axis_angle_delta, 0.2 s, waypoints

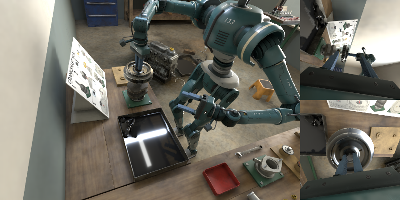R 530 -10 235, 0 0 -100, 24 -97 0, 18. L 415 267 222, 73 -68 0, -3 -2 100, 66. Base. Camera 766 667 699, -31 -64 -70, -93 34 11

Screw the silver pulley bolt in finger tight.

right position: 0.0 -0.1 0.0; rotation: 0.00 0.00 -1.00 9.3; gripper: 0.0
left position: 0.0 0.0 0.0
base: 0.0 0.0 0.0
